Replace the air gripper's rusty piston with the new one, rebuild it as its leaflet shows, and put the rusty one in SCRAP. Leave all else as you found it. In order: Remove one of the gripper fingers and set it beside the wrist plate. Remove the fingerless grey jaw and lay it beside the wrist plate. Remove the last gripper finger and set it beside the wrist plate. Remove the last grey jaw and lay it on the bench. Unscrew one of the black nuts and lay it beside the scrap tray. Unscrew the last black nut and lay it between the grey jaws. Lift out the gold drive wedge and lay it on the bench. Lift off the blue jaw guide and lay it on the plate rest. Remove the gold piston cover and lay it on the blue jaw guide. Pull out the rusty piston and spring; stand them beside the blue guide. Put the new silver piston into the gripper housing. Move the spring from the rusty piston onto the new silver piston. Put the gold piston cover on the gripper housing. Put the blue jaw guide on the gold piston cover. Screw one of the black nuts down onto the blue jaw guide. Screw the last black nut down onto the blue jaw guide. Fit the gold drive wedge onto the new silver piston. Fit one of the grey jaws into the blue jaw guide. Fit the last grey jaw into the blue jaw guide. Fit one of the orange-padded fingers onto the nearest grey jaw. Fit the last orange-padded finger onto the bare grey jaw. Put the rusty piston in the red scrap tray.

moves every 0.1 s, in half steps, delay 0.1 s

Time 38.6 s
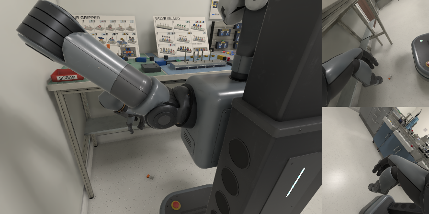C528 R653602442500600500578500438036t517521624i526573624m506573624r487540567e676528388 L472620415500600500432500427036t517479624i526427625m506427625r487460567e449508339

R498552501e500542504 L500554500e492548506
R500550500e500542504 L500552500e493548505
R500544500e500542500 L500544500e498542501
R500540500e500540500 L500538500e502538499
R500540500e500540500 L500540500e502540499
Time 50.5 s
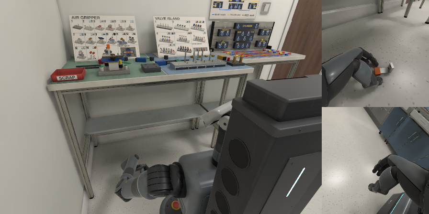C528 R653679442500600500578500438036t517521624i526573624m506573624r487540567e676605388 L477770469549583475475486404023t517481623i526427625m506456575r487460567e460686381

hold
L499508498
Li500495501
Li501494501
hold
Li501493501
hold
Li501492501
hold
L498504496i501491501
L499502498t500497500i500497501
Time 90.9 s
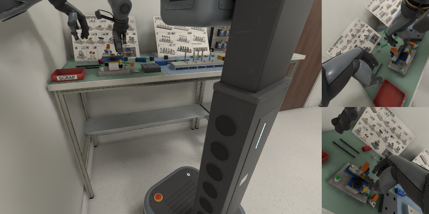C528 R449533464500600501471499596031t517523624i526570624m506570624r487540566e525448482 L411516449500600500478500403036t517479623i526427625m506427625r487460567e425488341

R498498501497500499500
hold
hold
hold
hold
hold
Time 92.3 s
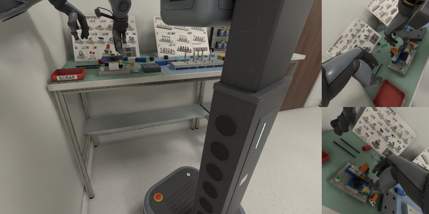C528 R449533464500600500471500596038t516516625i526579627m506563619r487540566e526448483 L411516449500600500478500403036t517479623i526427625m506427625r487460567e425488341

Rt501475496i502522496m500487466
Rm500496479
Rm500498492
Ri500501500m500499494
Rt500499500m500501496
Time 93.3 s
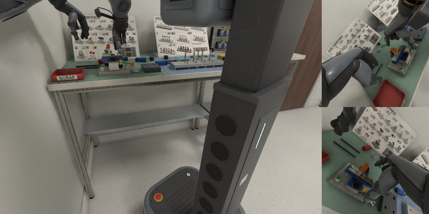C528 R449533464500600500471500596060t517496624i529601625m506544575r487540566e525449483 L411516449500600500478500403036t517479623i526427625m506427625r487460567e425488341

Rt500510491i499488496
Rt500511486i499488490
Rt500511488i499488485
Rt500510492i499490488
Rt500510497i499490493
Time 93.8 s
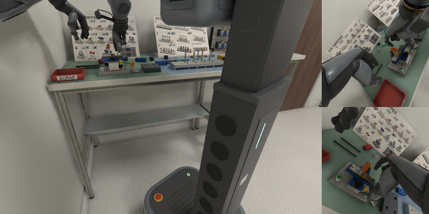C528 R449535464500600500471500596029t517516609i527579613m506544575r487540566e525449482 L411516449500600500478500403036t517479623i526427625m506427625r487460567e425488341

Rt500506499i499490498
Ri500495500
Ri500496500
hold
Rt500501500
Rt500500499i500497499
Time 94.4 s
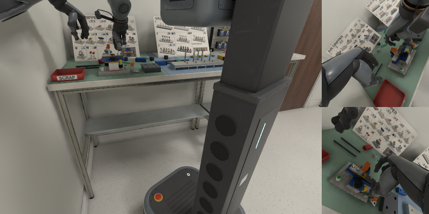C528 R449535464500600500471500596016t518523608i526568609m506544575r487540566e525449482 L411516449500600500478500403036t517479623i526427625m506427625r487460567e425488341

R501506502500506500500t500499500i500501500
R503512501500512500500t500501500i500501500
R504520500500516500500
R505524502500516500500
R503528501500512500500
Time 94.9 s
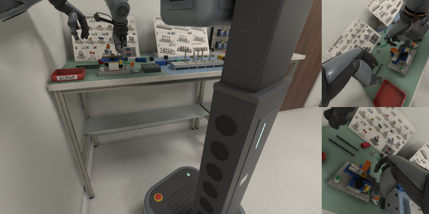C528 R450538464500600500481500598015t518525607i526568609m506544575r487540566e523452481 L411516449500600500478500403036t517479623i526427625m506427625r487460567e425488341

R500526500
R500522500
R500516500
R500510500
hold
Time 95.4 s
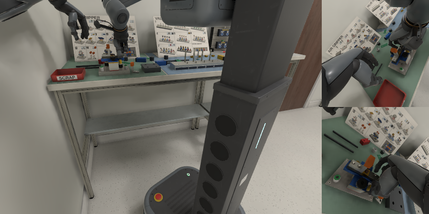C528 R450543465500600500483500599015t518525607i526568609m506544574r487540566e522455480 L411516449500600500478500403036t517479623i526427625m506427625r487460567e425488341

Rm500500501
hold
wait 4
Rt500505500i500495500
Rt500511500i499489500
Rt500502500i500499500
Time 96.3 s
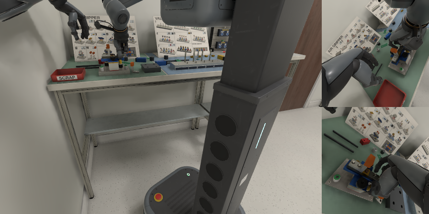C528 R450544464500600500483500599013t518526608i526566609m506544575r487540566e522455480 L411516449500600500478500403036t517479623i526427625m506427625r487460567e425488341

Rt501506498i500497498m500500498r500500498
Rt501510495i499492495m500500497r500500497
Rt501513495i499490495m500500497
Rt501511496m500500497r500500497
Rm500500497r500500497
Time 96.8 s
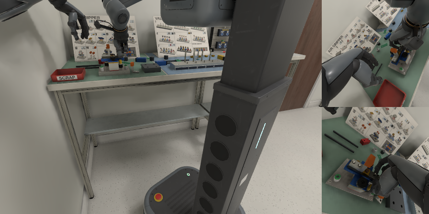C528 R450543464500600500483500599006t517531607i525561607m506544572r487540563e522455480 L411516449500600500478500403036t517479623i526427625m506427625r487460567e425488341

Rm500500497
Rt502509497m500500497r500500497
R501502502m500500497
hold
R501498502m500500497r500501498 L501500502
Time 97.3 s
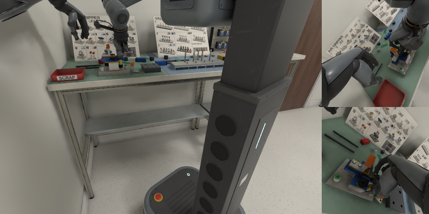C528 R450543464500600500483500599005t517531607i525561607m506544567r487541559e522455480 L411516449500600500478500403036t517479623i526427625m506427625r487460567e425488341

R502496504
R501494502t502510496i499491496m500500497r500501498
R499492503
R499492503
R500494500 L499500498
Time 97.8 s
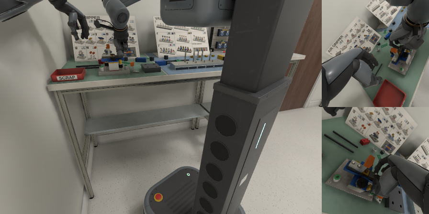C528 R450542464500600500483500599005t517531607i525561608m506544563r487542557e522454480 L411516449500600500478500403036t517479623i526427625m506427625r487460567e425488341

R500496500
L500500500
hold
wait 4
R501490502
R501482502
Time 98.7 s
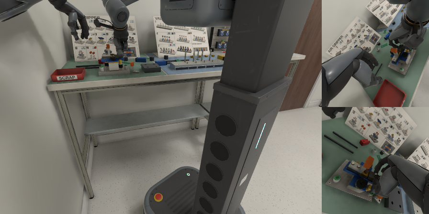C528 R450542464500600500483500599005t517531607i525561608m506544563r487542557e522454480 L411516449500600500478500403036t517479623i526427625m506427625r487460567e425488341

R500474500
R503472501
R504474509
R509482522
R521498545
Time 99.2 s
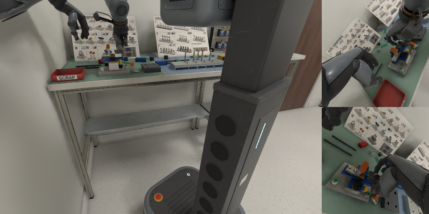C528 R450535466500600500483500599005t517532607i525561608m506544563r487542557e525450482 L411516449500600500478500403036t517479623i526427625m506427625r487460567e425488341

R529518566
R531548574
R528570568
R523574555
R518564542
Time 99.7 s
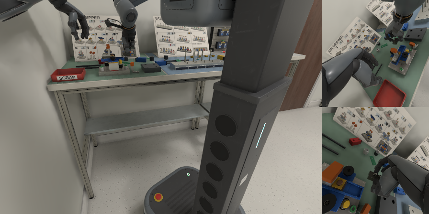C528 R458546482500600500483500599005t516532607i525561608m506544563r487542557e533455489 L411516449500600500478500403036t517479623i526427625m506427625r487460567e425488341

R512548530
R508534518
R506528508
R501526502
R500520500
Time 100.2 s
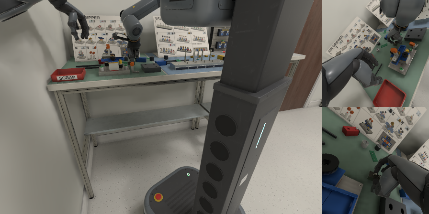C528 R461557488500600500483500599005t516532607i525561608m506544563r487542557e534459490 L411516449500600500478500403036t517479623i526427625m506427625r487460567e425488341

R499516498
hold
R500502500
R500502500498500501500
hold
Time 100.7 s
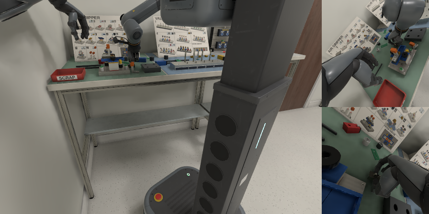C528 R460560488500600500483500599005t516532607i525561608m506544563r487542557e533462489 L411516449500600500478500403036t517479623i526427625m506427625r487460567e425488341

hold
Rt503510496m500501500r500501500
Lt500504501i501495501m500504498
Lt500514502i501487502m500517487
Lt500521501i502476501m500528468
Lt500527498i502476499m500523459
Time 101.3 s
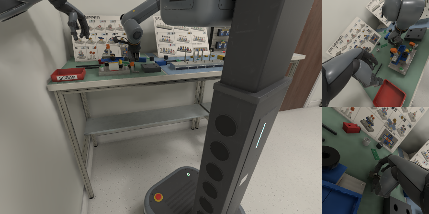C528 R460560488500600500483500599005t516532607i525561608m506545563r486543557e533462489 L411516449500600500478500403046t517492625i527413627m506445610r487460567e425488341

Lt500521497m500511466
Lt500513497i501491497m500503485
Lm500501494
Lm500500497
Rt503507498i499493497 Lt500498501i500501500
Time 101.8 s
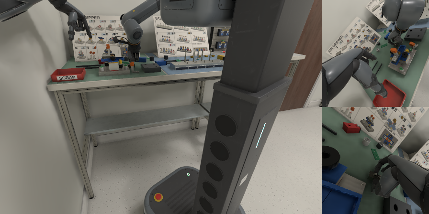C528 R460560488500600500483500599005t516532607i525561608m506545563r486543557e533462489 L411516449500600500478500403069t517513622i529399625m506457577r487460567e425488341

Rt501502499i500497499 L506502504499494498500t500492502i499506500
Rt500499500i500501500 L516506508500484496500t500489502i499509500
Rt500499500 L532512515500468494500t500487501i499508499
Rt500498500i500503500 L545518520501456491500i499508494
Rt500498500i500503500 L556518526501450491500i499510488
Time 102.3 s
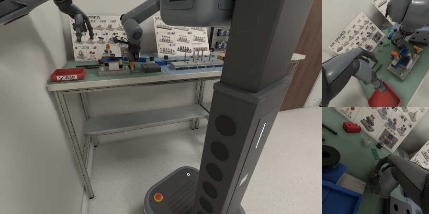C528 R460561488500600500483500599008t516529607i525563608m506545563r486543557e533462489 L417518452505600501499501400048t517498625i527411624m506456575r487460567e426490340

Rt500494500i501506500m500499502r500499501 L559518528500446489500t500497496i499511485
Rt500494501i500506501m500499505r500499505 L550518522500452489500t500493490i499510489
R500498500m500500506r500499505 L540516518499462492500t500489485i500503495
R500486500t501498500m500500506r500499505 L527510513500474494500t500490487i500503499
R502470499t501498500i500503500m500500506r500499505 L519504509500484496500t500492494i500501500
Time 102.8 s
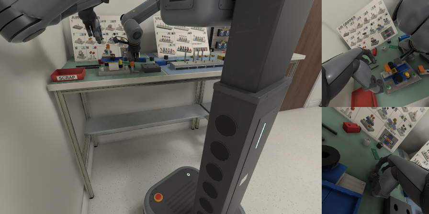C528 R460560488500600500483500599018t517523608i526569609m506545569r487541562e533461489 L430522457513599504537499407029t517486610i527424609m506456575r487460567e430498344

R502454499500498500500t501498500m500499505r500499504 L510502502499492498500t500501503i499505499m500500499r500500499
R506446498500492500500r500500503e520470516 Lt500501499i500502500
R510448494500474500500t500499500m500500502 Lt500499498i500501500
R518454490502456499500r500500501 Lt500498496
R523448488502440499500 Lt500497498m500500501r500500501
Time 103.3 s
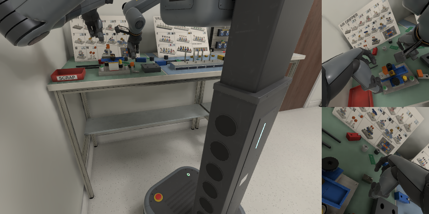C528 R462547487500600500466500594021t517521608i526572609m506544575r487541566e541452493 L431523457513599504540498408025t517483608i526427609m506456574r487460566e430499345

R530442483500428500500 Li500501499
R531440481500424500500 Lt501496499i500504498m500500499r500500499
R529442481500428500500 Lt500499500i500499500m500501500r500500499
R522450486498440501500 Li500499501m500501500r500500501
R517462489498454501500 Li500498501m500500501r500500501
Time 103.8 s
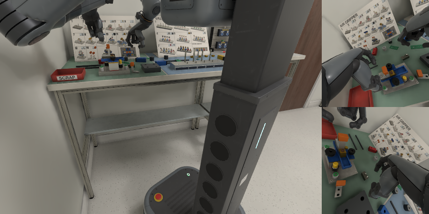C528 R469532482499600501417499555021t517521608i526572609m506544575r487540567e561438498 L431523458513599504540498408021t517480607i526428609m506457575r487460566e430499345

R512476493499468498500
R507484495500478500500
R502492499
hold
hold
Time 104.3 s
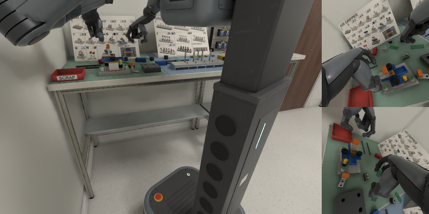C528 R471528481499600500408499540021t517521608i526572609m506544575r487540567e566435498 L431523457513599504540498408022t517481607i526427609m506456575r487460567e430499345

hold
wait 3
L501514502
L503530501t500498500i500503500
L503546501t500495500i500505500
L504556500
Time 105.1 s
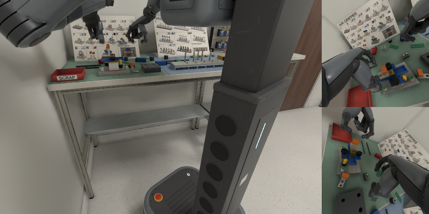C528 R471528481499600500408499540021t517521608i526572609m506544575r487540567e566435498 L431526458513599504540498408022t517480607i526428609m506456575r487460567e431500345

L507554501t500499500i500501500m500500499
L508548503t500497499i500503498m500500497r500500498
L507538501t500499500i500500501m500500499r500500499
L506532500i500503500
L503522501i500499501m500500502r500500501
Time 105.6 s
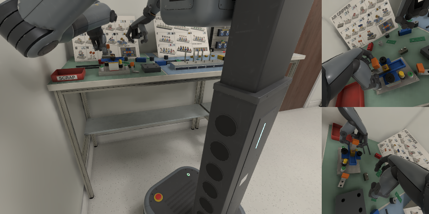C528 R471528481499600500408499540021t517521608i526572609m506544575r487540567e566435498 L433540458513599504540498408014t517475607i526433609m506456574r487460566e435505344

L502516499m500500501
hold
R500500500 L502510499m500500502
Lm500500503
hold
hold
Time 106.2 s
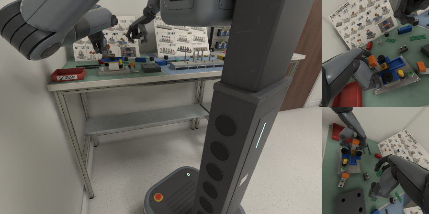C528 R471528481499600500408499540021t517521608i526572609m506544575r487540567e566435498 L433541459513599504540499408014t517475607i526432609m506457573r487460567e435506344

L504506498m500499504
L506504498t500498500i500503500
L506504498t500495500i500505500m500500502
hold
Li500505500
Li500505500
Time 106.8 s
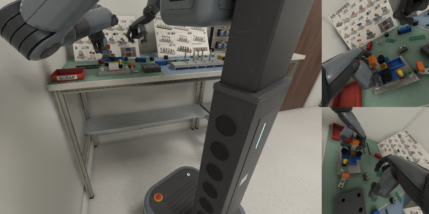C528 R471528481499600500408499540021t517521608i526572609m506544575r487540567e566435498 L433541458513599504540499408007t517471607i525437609m506456574r487460567e435506344

Lt500499500
Lt500501500i500502499
Lt501497498i500505497m500500499r500500498
Lt501492497i499508495m500500497r500500497
Lt501491496i499509495
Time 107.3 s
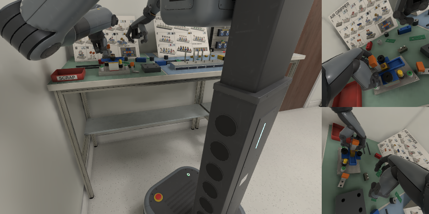C528 R471528481499600500408499540021t517521608i526572609m506544575r487540567e566435498 L433541459513599504540499408006t518470607i525440609m506456573r487460566e435506344

Lt501490496i499510495m500500497r500500497
Lm500500497r500500497
Lt501491497m500500497
Lm500500497r500500497
Lm500500497
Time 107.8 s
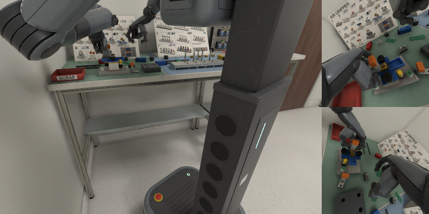C528 R471528481499600500408499540021t517521608i526572609m506544575r487540567e566435498 L433541459513599504540499409005t517469607i525440609m506456567r487460561e435506344

hold
L502500499m500500497r500499498
L502498499
L502496499
L502494499m500499499r500499498
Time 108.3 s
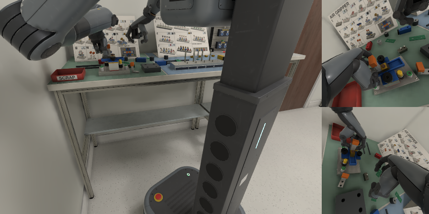C528 R471528481499600500408499540021t517521608i526572609m506544575r487540567e566435498 L433541459513599504540498409005t517469607i525440609m506456564r487459558e435506344

L502490499
L500490500
hold
hold
hold
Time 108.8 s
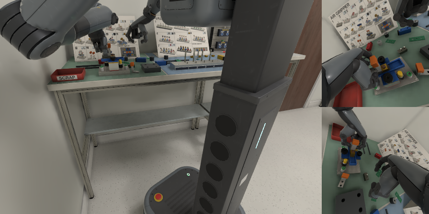C528 R471528481499600500408499540021t517521608i526572609m506544575r487540567e566435498 L433540459513599504540498408005t517469607i525440609m506455563r487458556e435505344

hold
hold
Lt502492497i499509496r500499500
Lt502493497i500508496
Li499509495
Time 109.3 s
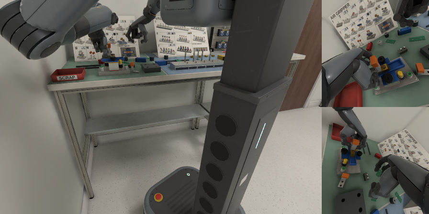C528 R471528481499600500408499540021t517521608i526572609m506544575r487540567e566435498 L433540459513599504540498408005t517469607i525440609m506455563r486457556e435505344

Lt502496498i500505497
Lt501497499i500504498
hold
L499496498t501496498i500505497
L499492498
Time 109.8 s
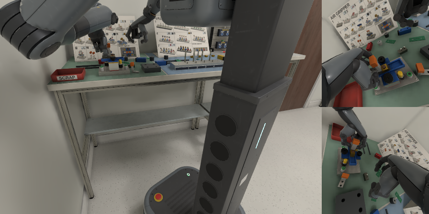C528 R471528481499600500408499540021t517521608i526572609m506544575r487540567e566435498 L433540459513599504540498408005t517470607i525441609m506455563r486457556e435505344

L499488498t501494498i500506497
L497486499
L497484499
L497484499
hold
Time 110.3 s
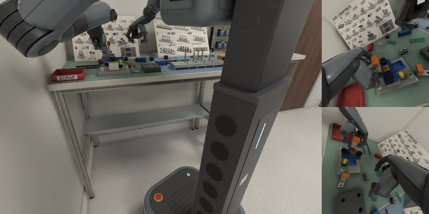C528 R471528481499600500408499540021t517521608i526572609m506544575r487540567e566435498 L433537458513599504540498408005t517470607i525441609m506455563r486457556e434504344

hold
hold
hold
hold
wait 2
L486500502501498497500
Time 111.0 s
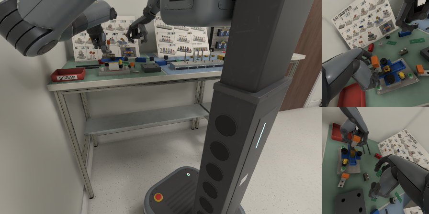C528 R471528481499600500408499540021t517521608i526572609m506544575r487540567e566435498 L433536458513599504540498408005t517470607i525441609m506455563r486457556e434504344

L467500505501494493500
L449500508500492489500
L439502510502492488500
L435508510502490488500
L438516508502490488500
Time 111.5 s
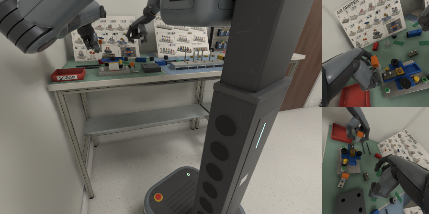C528 R471528481499600500408499540021t517521608i526572609m506544575r487540567e566435498 L420537461522597506546495411005t517470607i525441609m506455563r486457556e432502347

L461534505501494491500
L482552503
L494564500500498500500t502493497i499507497
L499566498t502495498i500506498
L504560498
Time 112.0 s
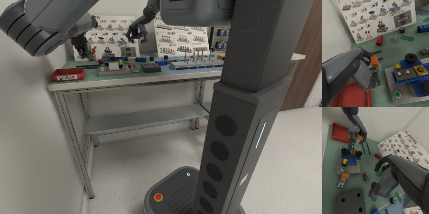C528 R471528481499600500408499540021t517521608i526572609m506544575r487540567e566435498 L414550462526596506548493413005t517469607i525441609m506455563r486457556e434506349

L502550499
L500538500
L500526500
L502520499
L502516499
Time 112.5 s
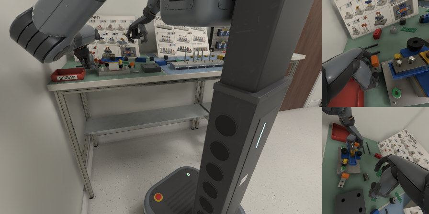C528 R471528481499600500408499540021t517521608i526572609m506544575r487540567e566435498 L414560462525596507548493413005t517470607i525441609m506455563r486457556e437509349

L501514497t501494498
Lt501493498i499507496
Lt502492497i499508495
Li499508496
hold
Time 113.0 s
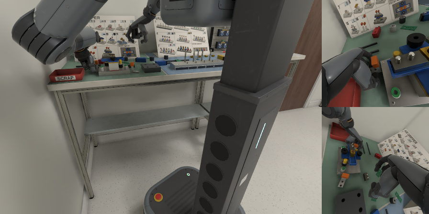C528 R471528481499600500408499540021t517521608i526572609m506544575r487540567e566435498 L414561462525596506548493413005t517469607i525441609m506455563r486457556e437509349

hold
L498504501
L497506499
Lt502491497
Lt502490496i499509495
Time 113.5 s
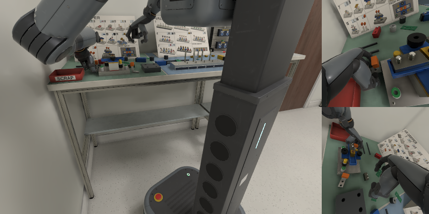C528 R471528481499600500408499540021t517521608i526572609m506544575r487540567e566435498 L414562462525596507548493413005t517470607i525442608m506455563r486457556e437509350

Lt503488496i499510495
hold
Lt502491497i499508496
Lt501497499i500503499
Lt500501500i500499500
Lt500502500
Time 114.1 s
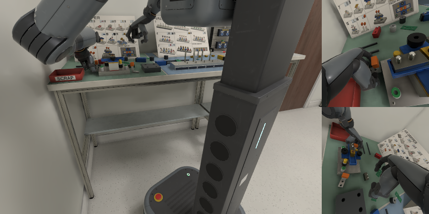C528 R471528481499600500408499540021t517521608i526572609m506544575r487540567e566435498 L414562462525597507548493413005t516470607i525442609m506455563r486457556e437509350

Lt500502500i500498500
Lt500503500i500498500
Lt500505500i500495500
Li500495500
Lt500504500i500494501
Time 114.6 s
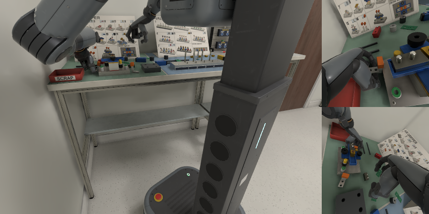C528 R471528481499600500408499540021t517521608i526572609m506544575r487540567e566435498 L414562462525597507549493413011t516474607i525439607m506455563r486457556e437509349

hold
Li500496502
Lt501498501m500501512r500503511
Lt502496500i500502500m500501511r500503509
R501500502 L501504502t502492498i500506498m500500505r500501505
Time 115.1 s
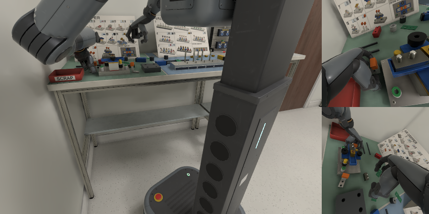C528 R471528481499600500408499540021t517521608i526572609m506544575r487540567e566435498 L414562461525597507549493413014t516477607i526436607m506456565r487458558e437509349

Lt501490497i499508497m500500497r500500497
Lt501493499i500504499m500500497r500500497
R499500498 L501502497t500498501i500503501m500500497r500500497
Lt500504501i500498502m500500497r500500497
Lm500500498r500499499
